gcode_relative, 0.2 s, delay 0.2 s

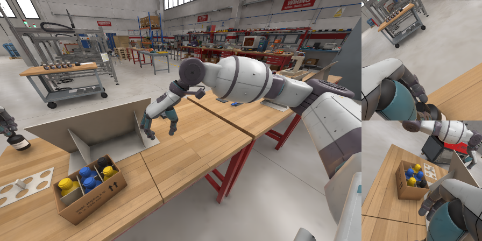R 571 -194 1035, 0 0 -100, 36 93 0, 54, tips 22 21 153, 30 95 154, 6 95 154. L 1052 372 985, 0 0 -100, -100 1 0, 20, tips 22 -36 153, 30 -75 154, 5 -78 155. Base. Head -34 34. Camera 227 -50 1346, 68 -46 -57, -56 -83 0

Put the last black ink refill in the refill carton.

T1 G91 G1 X0.0 Y0.0 Z0.0 A0.0 B0.0 C0.0 S54.0
T2 G91 G1 X-27.4 Y-4.4 Z21.4 A0.0 B0.0 C0.0 S5.0
T2 M100 (thumb) 0.0 -2.0 0.0
T2 M100 (index) -0.1 2.0 -1.0
T2 M100 (middle) 0.1 1.0 0.1
